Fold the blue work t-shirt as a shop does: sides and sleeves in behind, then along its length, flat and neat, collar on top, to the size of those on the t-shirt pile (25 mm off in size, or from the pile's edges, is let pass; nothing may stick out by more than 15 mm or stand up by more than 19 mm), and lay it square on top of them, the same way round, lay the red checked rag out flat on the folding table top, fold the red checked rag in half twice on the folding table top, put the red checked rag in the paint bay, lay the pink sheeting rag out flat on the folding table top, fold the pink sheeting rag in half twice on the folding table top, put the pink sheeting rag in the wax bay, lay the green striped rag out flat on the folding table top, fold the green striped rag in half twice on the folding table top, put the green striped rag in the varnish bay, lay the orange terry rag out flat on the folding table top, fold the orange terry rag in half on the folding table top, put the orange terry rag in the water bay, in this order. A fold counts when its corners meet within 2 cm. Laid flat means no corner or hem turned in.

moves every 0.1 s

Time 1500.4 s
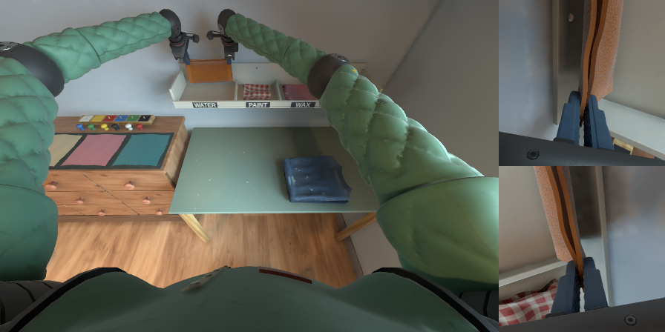C553 R472588498490585552491448585007e557549367 L419589497499585552485551415007e372537348 E500552

hold
hold
hold
hold
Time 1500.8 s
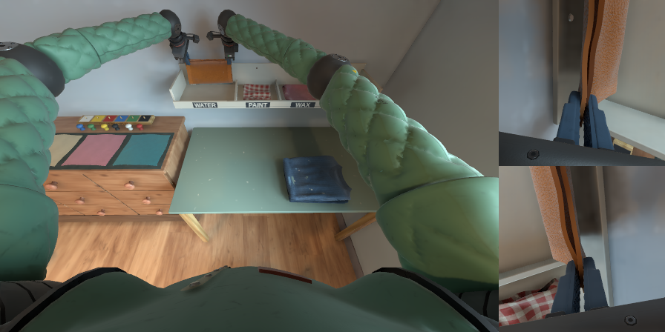C553 R472588498490585552491447584007e557549368 L419589497499585552485552416007e372537349 E500552

hold
hold
hold
L501497498
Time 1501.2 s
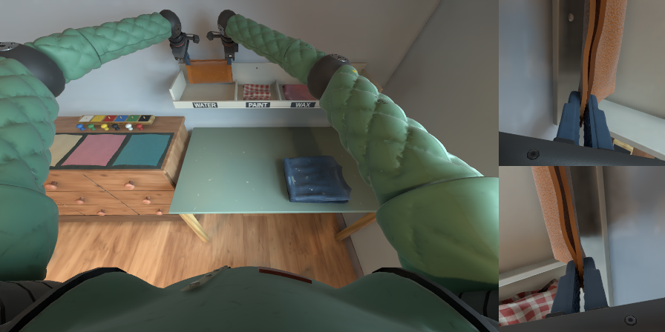C553 R472589498490585552491447585007e557549367 L419589497499585552485552416007e372537349 E500552

hold
hold
hold
hold
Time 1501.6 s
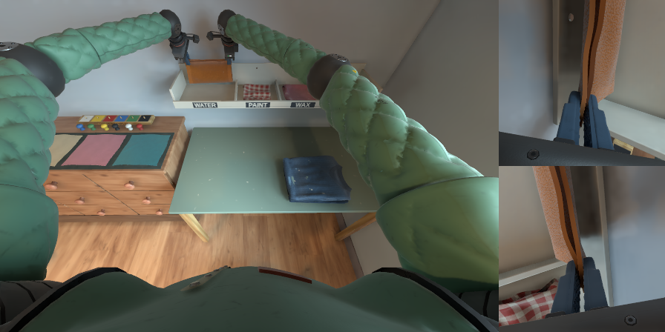C553 R472588498490585552491447584007e557549367 L419589497499585552485552416007e372537349 E500552

R501501498 L502501498
R501504497 L502504497
R501507495 L502507497
R500508493e481505499 L502508496
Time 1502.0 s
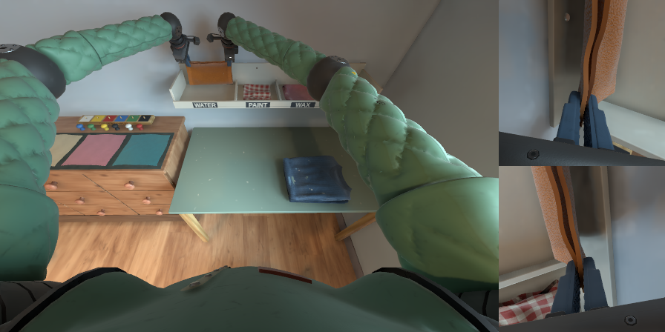C553 R472591498490585552491447584007e558550367 L419591497499585552485552416007e372539349 E500552

R500508490 L502508491501500501500
R501505488501500501500 L501505487
R502505485502500501500 L500504484501500502500e501506500
R502505483 L501504483501501502500e501505501
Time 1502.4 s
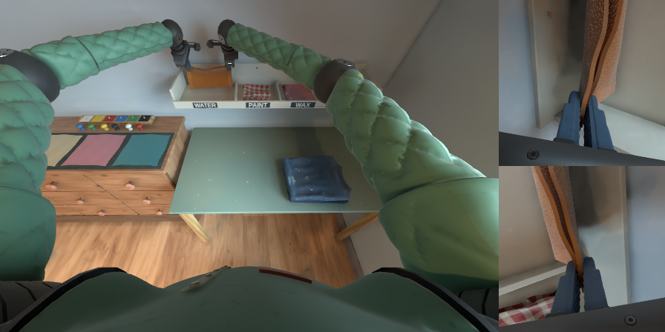C553 R472595493490584553491446584007e564552367 L419596493498585553485552416007e367540346 E500552

R502505482 L502504483e501506501
R501506482 L501506483500500501500
R501507483 L501506484
R501508483 L501507484500500502500
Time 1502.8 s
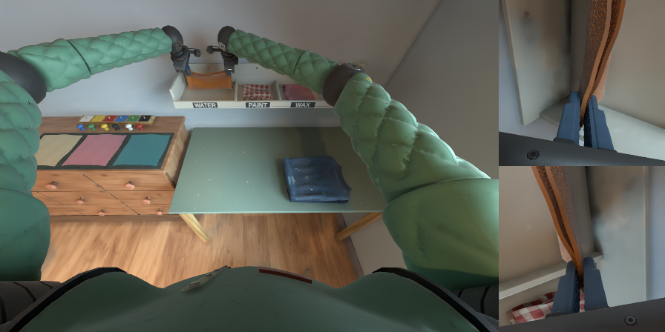C553 R472598486490584554491446583007e571555367 L419598486497584554483553417007e362539343 E500552

R501508484 L501508484
R502509484 L502508484500500501500
R501510484 L501509485500500501500
R501511485 L502510486500500502500
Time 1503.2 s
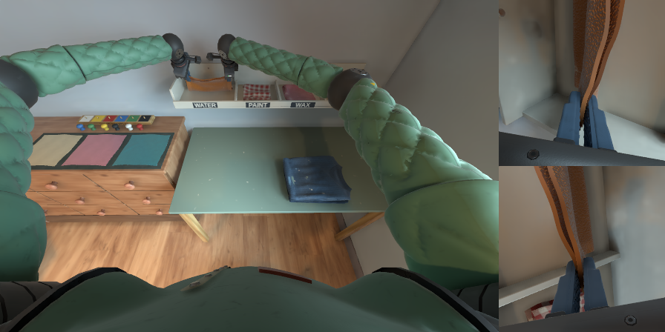C553 R472603480489584554491446583007e576558366 L419603480495584554482552417007e358541340 E500552

R502511485 L502511486500500502500
R502511486 L502512486500500502500
R501511487 L501512486500500502500
R501511488 L502512487499500502500
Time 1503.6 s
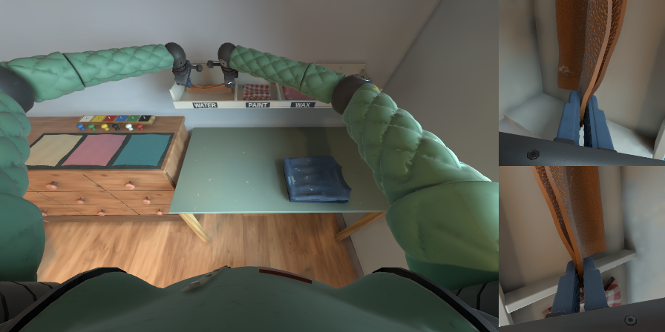C553 R472609474490584554491446583007e579561366 L419609475493584554481552417007e355542338 E500552

R501512489e493508500 L502512489500500502500e507507506
R502512490 L502512490
R502511491 L501511491500500501500
R501511492 L502511492
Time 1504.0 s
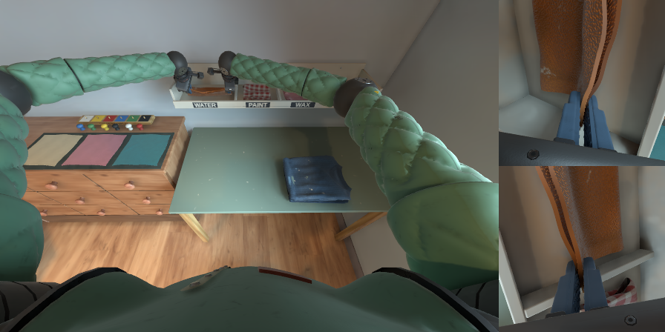C553 R472614471490584553491446583007e582564365 L420615471491584554480552417007e354544337 E500552

R500510493 L502510493
R500509494 L501509494500500501500
R500507496 L501506496
R501504497 L501503497
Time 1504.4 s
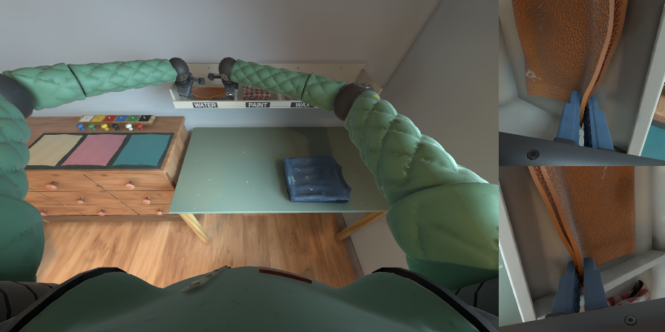C553 R472619469490584553491446584007e582566365 L420619469490584554479551417007e353546337 E500552

hold
L501499498
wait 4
L502498498
R501498498
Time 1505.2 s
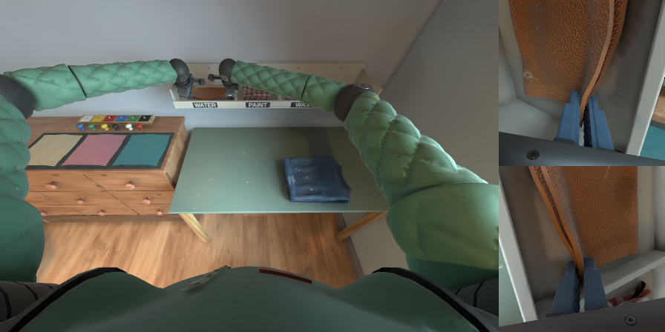C553 R472620469490584553491446584007e582567365 L420620468490584554480551417007e353546337 E500552

hold
hold
hold
R501497498500500500505 L501497498500500500505
R501496497500500500512 L501496497500500500512
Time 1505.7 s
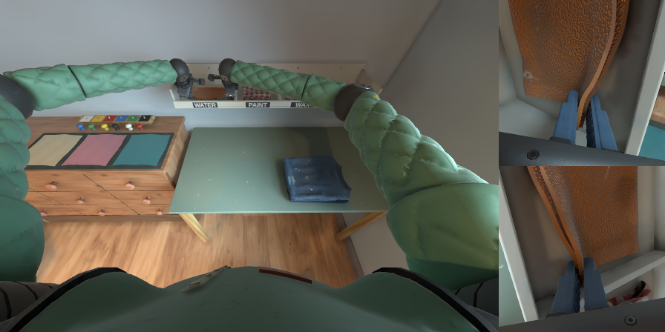C553 R472619468490584553491446584007e582566365 L420620468490584554480551417018e353546336 E500552

R501495496499500500500 L501495496499500500500
R501494495498500500509 L501494495498500499503
R501493492496500500500 L501493492496499499500
R502492490494500500500 L501492490494499499500
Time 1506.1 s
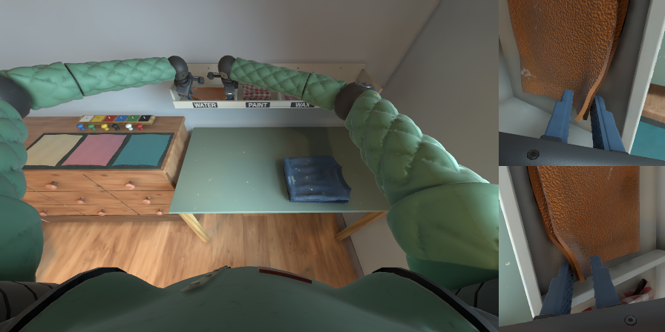C553 R472617466490586549491450586021e583566365 L420618466491586550481547414022e352545336 E500552

R502490491494500500500 L501490491494499498500
R501489493495500500504e487502501 L500488493495499498503e508497507
R501485494495500500500e485496503 L500484495495499498500
R501482494495500500500e486492503 L501481496496499497500
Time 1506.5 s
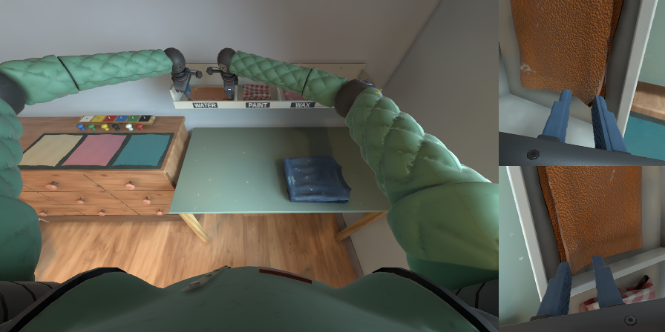C553 R472613464490590542491457590025e582564365 L420613464493590543484541410025e352542336 E500552

R501478495496500500500e488492502 L501479495496499496500
R501477494497500500503e487493503 L500477494497499496504
R501475493498500500500 L501474492498500496500
R502473492498500500500 L502473490498500496500
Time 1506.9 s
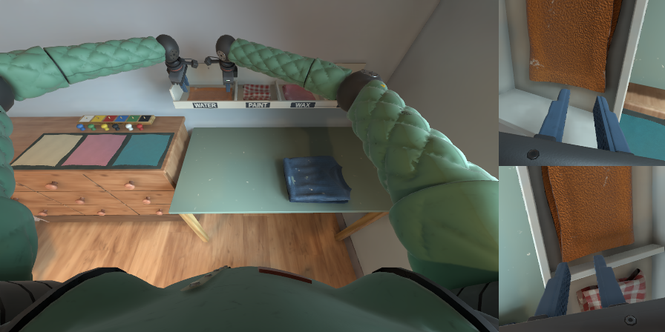C553 R472603461490592538491461592028e582558366 L419603461499592539487539409029e350539334 E500552

R503469491498500500500 L502470489498500496500
R503468490 L502469490498500496500
R502479493499500500500 L502478494499500497500
R501492497499500500505 L502492497499500499504
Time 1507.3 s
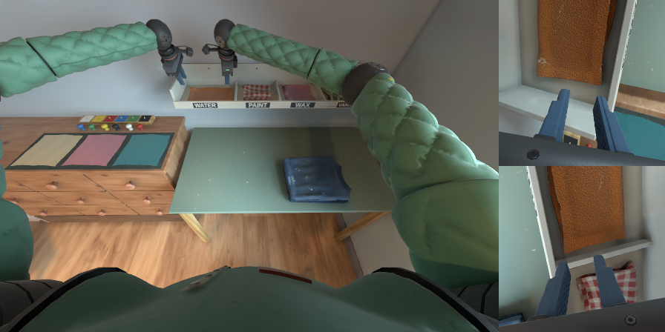C553 R472593459490592537491462592028e584553366 L420594459503593537489537408029e348536332 E500552

hold
hold
R502499499500500500497
hold
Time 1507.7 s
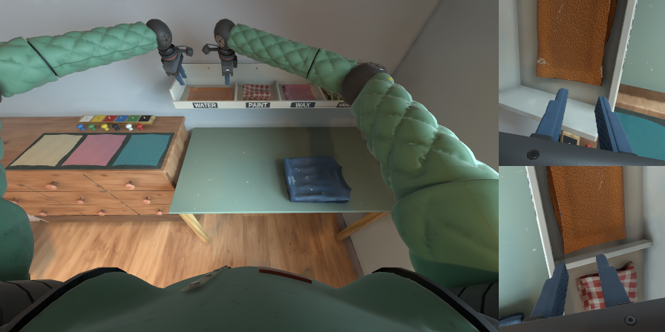C553 R472594459490593536491463592033e583553366 L420594459503593537489537408033e348536331 E500552

hold
hold
hold
L501499499500500500503
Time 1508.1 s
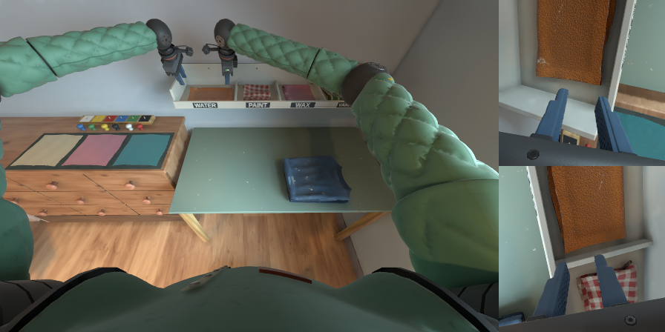C553 R472593459490593536491463592031e584553366 L420594459503593537489537408033e348536332 E500552

hold
L501498499500500500494
L501498499
hold
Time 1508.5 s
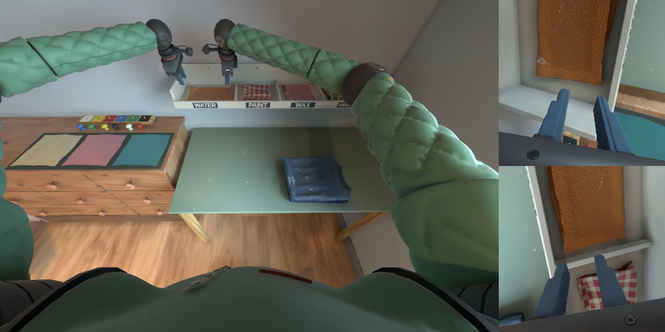C553 R472593459490593536491463592031e584553366 L420594459503593537489537408030e348536331 E500552

hold
hold
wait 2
R502497492501500500504 L501497492501500500504
R503495484503500500511 L500496483503500499512e496501497
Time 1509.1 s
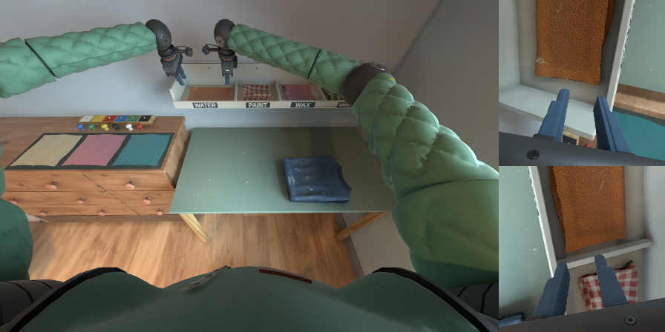C553 R473593457490592537491462592031e584553365 L420594456504593538489538408037e347537330 E500552

R506494475504500500500 L498494473504500498500
R508493468504500500509e515501497 L496493467504500498508
R510495467504500500500 L496495465504500498500
R511497468504500500508 L497496466505500498507
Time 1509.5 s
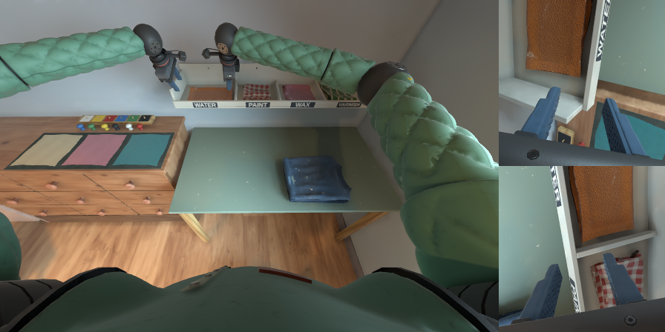C553 R476591444490589544491456589057e595552364 L417592443506590544490544411056e337537320 E500552

R511499468504500500500 L498498467505500498500e484506481
R511499467504500500505 L498499467504501498506e484504479
R511498466504500500500 L499498468503501498500e487504482
R514500465503500500504 L498499467503500498503e487506481
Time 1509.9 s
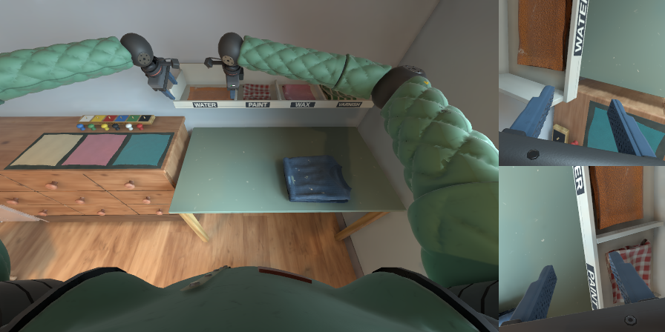C553 R480591430490586550491450586066e605554361 L416592429509586550491550414066e328538308 E500552

R515499465503500501500 L499499467503500499500
R517504465503500500504 L499503467503500500504
R519504465503500500500 L499504468503500500500
R519506466502500500503 L499506469502500500504
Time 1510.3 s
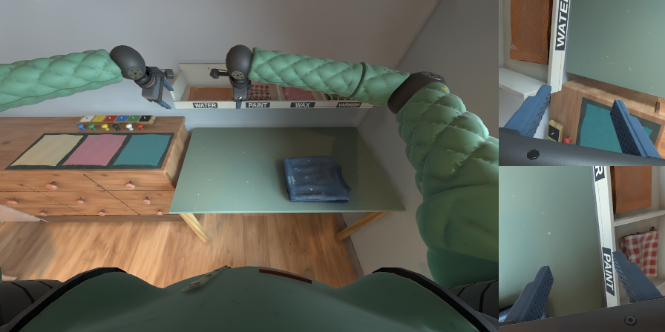C553 R488593415490584554491445583073e616555357 L415594416510584554492555417074e321540298 E500552

R520509465502500500500e520507490 L499509468502500500500
R522511465502500500504e520507489 L499511468503500500503
R522513465502500500500e521509488 L498512468503500500500
R523515465502500500504 L498514467502500500504
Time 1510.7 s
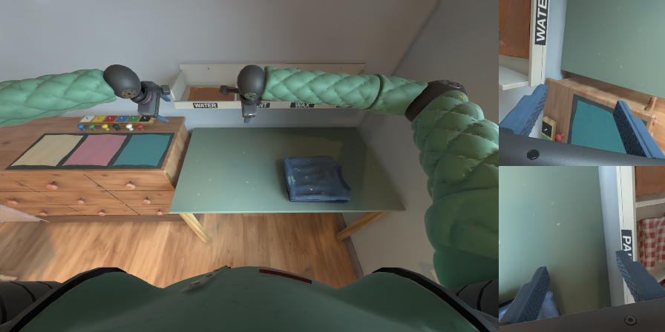C553 R497599400490582557491442581081e627558352 L414600402509581557492558419081e316543287 E500552

R524516466503500500500 L499516467502500500500
R525517467503500500503 L500516468503500500504
R528520465502500500500 L500519468503501501500
R529521465502500500504 L500521470503501500503
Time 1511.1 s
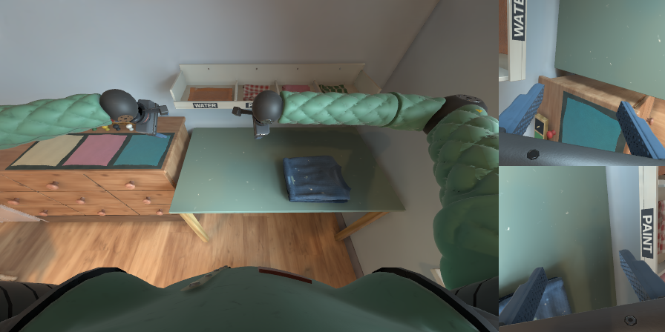C553 R508607386489579560491439579088e638564344 L413608389509579561491561422088e312547277 E500552

R530523465503500500500 L500523470502500500500
R530522466503500500500e526512476 L501521470502500500500
R524517473e520507481 L502517476502500500500
R517513481501500500500 L501512483
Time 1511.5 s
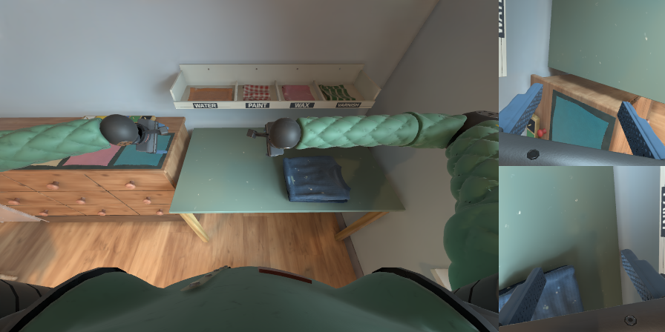C552 R518616374489577563492436576088e650569334 L413617378509577563491564424088e309550269 E500552

R509507491 L501506492501500500500
R504502497500500499505 L500502498501500500505
hold
L501498499
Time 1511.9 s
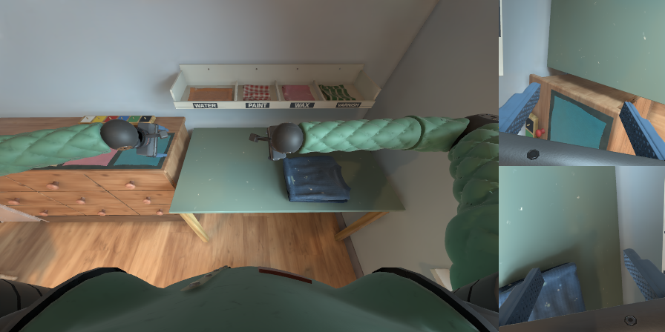C552 R520618372490577563491436576093e652570332 L412618377510576564492565424093e309551268 E500552

R501498498500500500497 L502497498500500500497
hold
hold
hold
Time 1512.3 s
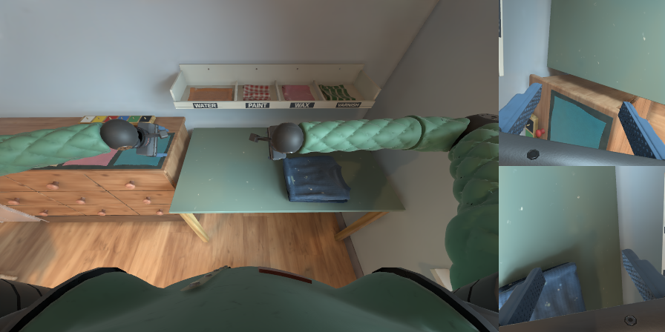C552 R520617372490577563491436576090e652570332 L413618377510576564492565424090e308551268 E500552

hold
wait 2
R502500499
R502500499
hold
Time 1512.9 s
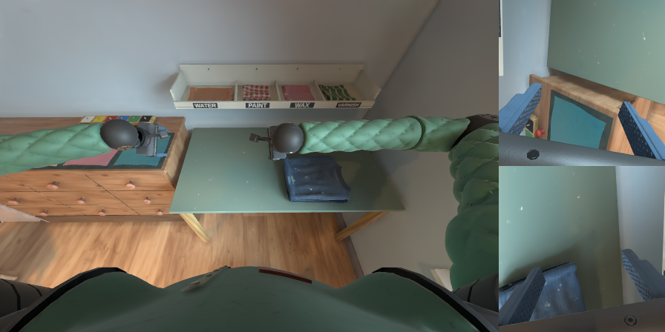C552 R520618372490577563491436576090e652570332 L413618377510576564492565424090e308551268 E500552

R501499499
hold
hold
hold
